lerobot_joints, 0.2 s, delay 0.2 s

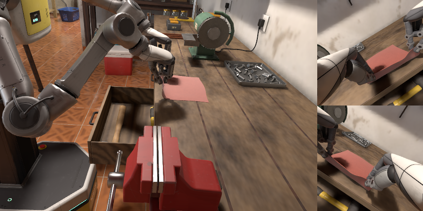R joints 23 35 -19 129 27 -86 42, 606 -218 283, 16 18 -97, 98 10 18, 0, tips 17 42 135, 18 58 136, 7 48 67, -11 47 60. L joints 64 31 -73 118 21 -85 94, 608 -54 282, 16 -18 -97, -98 10 -18, 0, tips 17 -43 135, 18 -58 136, 7 -49 68, -11 -46 60. Torso joints 704. Camera 555 -962 613, 5 86 -50, 100 -2 7
{"right_j1.pos": 22.8, "right_j2.pos": 35.0, "right_j3.pos": -18.9, "right_j4.pos": 129.4, "right_j5.pos": 26.5, "right_j6.pos": -86.4, "right_j7.pos": 41.5, "right_grip.pos": 0, "right_thumb_x.pos": 17.1, "right_thumb_y.pos": 42.3, "right_thumb_z.pos": 135.0, "right_index_x.pos": 17.8, "right_index_y.pos": 58.2, "right_index_z.pos": 136.4, "right_middle_x.pos": 6.8, "right_middle_y.pos": 48.4, "right_middle_z.pos": 67.3, "right_ring_x.pos": -10.7, "right_ring_y.pos": 46.8, "right_ring_z.pos": 60.4, "left_j1.pos": 63.5, "left_j2.pos": 31.3, "left_j3.pos": -73.3, "left_j4.pos": 118.1, "left_j5.pos": 21.3, "left_j6.pos": -84.6, "left_j7.pos": 93.9, "left_grip.pos": 0, "left_thumb_x.pos": 17.2, "left_thumb_y.pos": -42.8, "left_thumb_z.pos": 135.0, "left_index_x.pos": 17.6, "left_index_y.pos": -57.7, "left_index_z.pos": 136.2, "left_middle_x.pos": 6.6, "left_middle_y.pos": -49.0, "left_middle_z.pos": 67.6, "left_ring_x.pos": -11.2, "left_ring_y.pos": -46.5, "left_ring_z.pos": 60.1, "t1.pos": 704.2}

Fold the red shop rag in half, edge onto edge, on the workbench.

{"right_j1.pos": 37.0, "right_j2.pos": 34.9, "right_j3.pos": -18.0, "right_j4.pos": 114.4, "right_j5.pos": 41.6, "right_j6.pos": -96.4, "right_j7.pos": 41.5, "right_grip.pos": 0, "right_thumb_x.pos": 19.1, "right_thumb_y.pos": 63.2, "right_thumb_z.pos": 128.0, "right_index_x.pos": 21.4, "right_index_y.pos": 36.8, "right_index_z.pos": 127.7, "right_middle_x.pos": 6.8, "right_middle_y.pos": 48.4, "right_middle_z.pos": 67.2, "right_ring_x.pos": -10.7, "right_ring_y.pos": 46.8, "right_ring_z.pos": 60.4, "left_j1.pos": 70.3, "left_j2.pos": 30.6, "left_j3.pos": -66.5, "left_j4.pos": 105.0, "left_j5.pos": 45.3, "left_j6.pos": -79.9, "left_j7.pos": 84.3, "left_grip.pos": 0, "left_thumb_x.pos": 19.2, "left_thumb_y.pos": -63.8, "left_thumb_z.pos": 127.8, "left_index_x.pos": 21.6, "left_index_y.pos": -36.1, "left_index_z.pos": 127.9, "left_middle_x.pos": 6.6, "left_middle_y.pos": -48.1, "left_middle_z.pos": 68.2, "left_ring_x.pos": -11.2, "left_ring_y.pos": -45.9, "left_ring_z.pos": 60.2, "t1.pos": 704.5}
